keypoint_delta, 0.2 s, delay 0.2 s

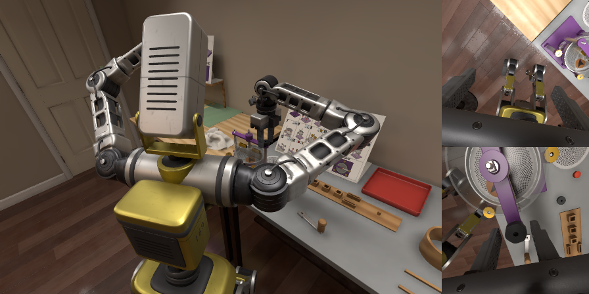R 125 439 702, 0 100 0, 77 0 64, 42. L -175 267 809, 0 100 0, 95 0 -31, 110. Base. Camera 704, -5 54 84, 100 10 0

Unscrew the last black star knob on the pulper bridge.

R501500500491500504507500497 L500500500 B500500500
